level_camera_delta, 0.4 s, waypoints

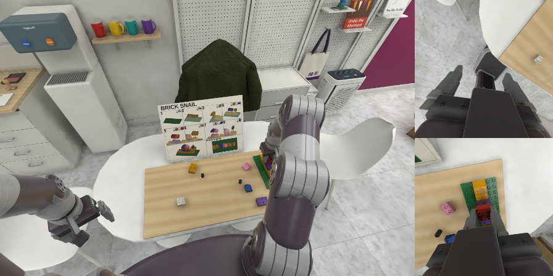R 296 737 527, 10 99 11, 97 -12 19, 31. L -337 580 168, 0 100 0, 83 0 56, 94. Base. Camera 817, 0 75 67, 100 0 0

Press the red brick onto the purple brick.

R504502506500500500491 L500500499500500500500 B500500500
